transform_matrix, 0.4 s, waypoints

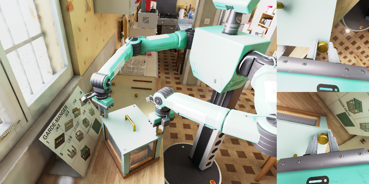R 745 -68 219, 0 -1 -100, 45 -89 1, 26. L 536 155 217, 0 0 -100, -100 -2 0, 26. Base. Camera 896 623 837, -37 -74 -56, -90 43 4
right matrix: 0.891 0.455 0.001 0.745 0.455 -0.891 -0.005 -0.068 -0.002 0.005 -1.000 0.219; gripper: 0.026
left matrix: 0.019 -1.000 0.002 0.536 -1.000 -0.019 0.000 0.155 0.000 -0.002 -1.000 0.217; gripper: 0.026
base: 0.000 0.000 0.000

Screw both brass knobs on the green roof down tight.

right matrix: 0.957 -0.291 -0.004 0.745 -0.291 -0.957 -0.006 -0.069 -0.002 0.007 -1.000 0.219; gripper: 0.000
left matrix: -0.681 -0.732 0.002 0.536 -0.732 0.681 -0.002 0.154 0.000 -0.002 -1.000 0.217; gripper: 0.000
base: 0.000 0.000 0.001
